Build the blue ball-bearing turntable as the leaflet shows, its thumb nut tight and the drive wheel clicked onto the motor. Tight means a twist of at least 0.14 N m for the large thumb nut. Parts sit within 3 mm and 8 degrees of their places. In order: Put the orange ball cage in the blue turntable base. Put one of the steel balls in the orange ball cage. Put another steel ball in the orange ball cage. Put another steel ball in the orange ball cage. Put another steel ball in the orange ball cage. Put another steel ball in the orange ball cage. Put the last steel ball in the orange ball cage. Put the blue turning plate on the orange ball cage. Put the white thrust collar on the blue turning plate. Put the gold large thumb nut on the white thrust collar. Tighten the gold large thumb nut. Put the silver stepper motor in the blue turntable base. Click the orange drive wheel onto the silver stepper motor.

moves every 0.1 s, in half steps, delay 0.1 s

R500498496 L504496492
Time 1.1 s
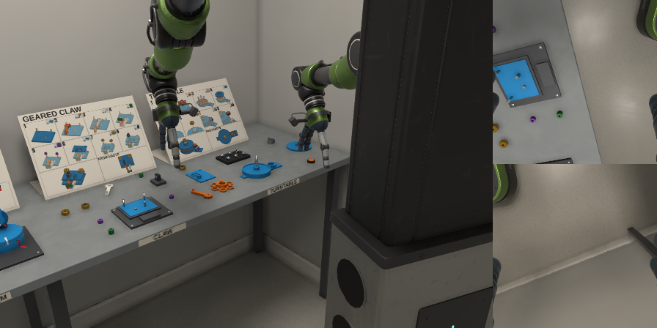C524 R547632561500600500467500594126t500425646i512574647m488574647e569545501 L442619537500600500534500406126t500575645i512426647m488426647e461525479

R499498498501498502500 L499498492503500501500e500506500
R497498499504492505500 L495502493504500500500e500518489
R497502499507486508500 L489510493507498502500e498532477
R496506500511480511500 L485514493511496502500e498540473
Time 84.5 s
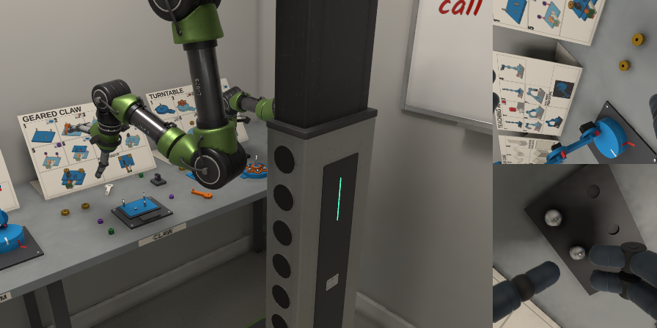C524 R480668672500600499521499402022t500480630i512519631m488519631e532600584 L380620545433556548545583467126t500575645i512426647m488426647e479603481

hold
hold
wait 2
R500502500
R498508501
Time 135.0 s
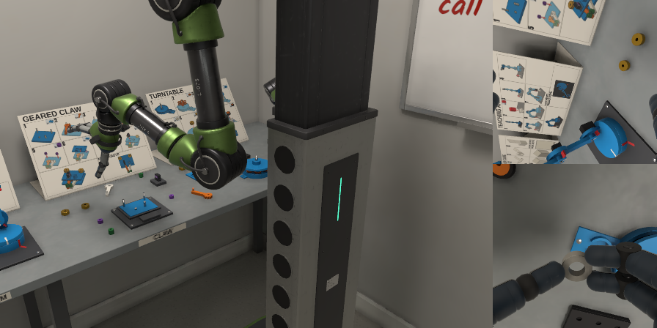C524 R532652647501600500453500412015t500484629i512516631m488516631e553604550 L380620545432556548545583467126t500575645i512426647m488426647e479603481

R431500459499496503500
R435502458
R435502458
R435500458500498500500
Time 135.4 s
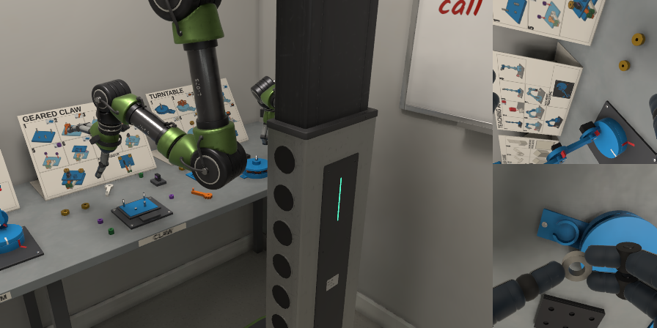C524 R519652639500600500455500411015t500484629i512516631m488516631e555604550 L380620545433556548545583467126t500575645i512426647m488426647e479603481

R435500458
R442506464500498500500
R452514473
R470522483
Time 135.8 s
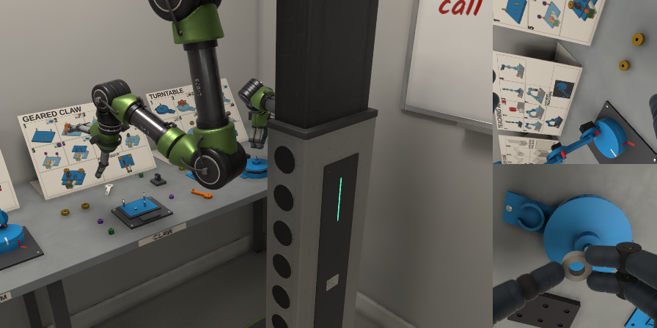C524 R508653632501600500456500410015t500484629i512516631m488516631e557604552 L380620545433556548545583467126t500575645i512426647m488426647e479603481

R486526492
R497520497
hold
hold
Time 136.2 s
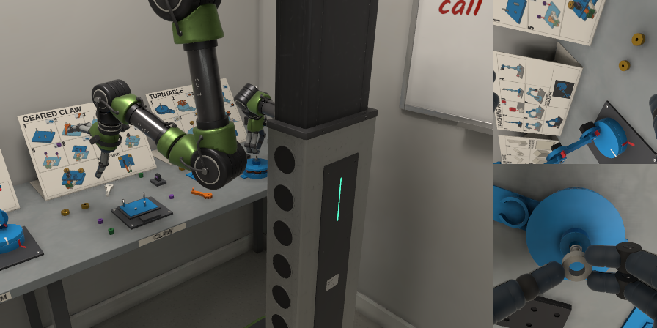C524 R505656631500600500456500410015t500484629i512516631m488516631e557604553 L380620545433556548545583467126t500575645i512426647m488426647e479603481

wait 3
R502502499
R502506499
R502512499t500503499i500495497
R501514497
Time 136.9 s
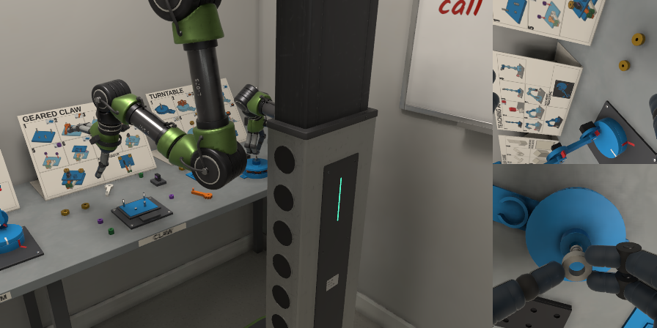C524 R505657631500600500456500410015t500484629i512516631m488516631e557604553 L380620545433556548545583467126t500575645i512426647m488426647e479603481

R501514497
R501514497
R502514499
R502514499
